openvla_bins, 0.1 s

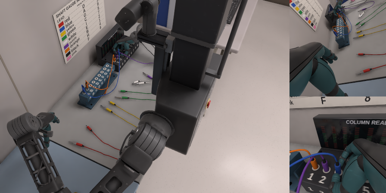R -162 -256 1652, -28 93 23, -91 -34 25, 10, tips 19 29 106, 19 64 108, 7 44 64, -10 42 56. L -380 148 1074, -3 65 76, -10 75 -65, 96, tips 15 12 123, 21 -106 124, 4 -106 125, -13 -107 122. Base. Camera 1148, 3 -65 -76

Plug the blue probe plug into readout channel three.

128 128 128 128 128 128 32 128 128 128 128 128 128 128 128 130 128 128 128 128 128 128 128 128 128 255 128 128 128 128 128 128 128 128 128 128 128 128 128 128 128
